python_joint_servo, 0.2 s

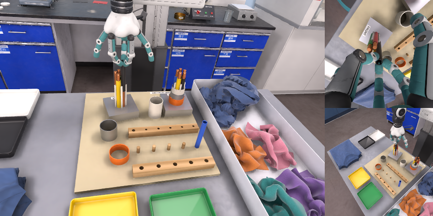R joints 21 21 138 2 21 -13, 382 -118 233, 0 1 -100, 99 -17 0, 10, tips 0 -13 146, 89 -29 145, 8 11 146, -8 11 146, -89 -29 145. Torso joints 884. Camera 995 -156 548, -74 23 -63, 21 97 11
arm.servo_j([0.365, 0.359, 2.414, 0.040, 0.370, -0.233])
arm.gripper.move(0.010)
arm.move_thumb(0.000, -0.013, 0.146)
arm.move_index(0.089, -0.029, 0.145)
arm.move_middle(0.008, 0.011, 0.146)
arm.move_ring(-0.008, 0.011, 0.146)
arm.move_little(-0.089, -0.029, 0.145)
torso.move(0.884)

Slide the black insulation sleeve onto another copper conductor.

arm.servo_j([0.362, 0.377, 2.411, 0.041, 0.355, -0.231])
arm.gripper.move(0.000)
arm.move_thumb(0.000, -0.002, 0.140)
arm.move_middle(0.002, 0.004, 0.141)
arm.move_ring(-0.003, 0.004, 0.142)
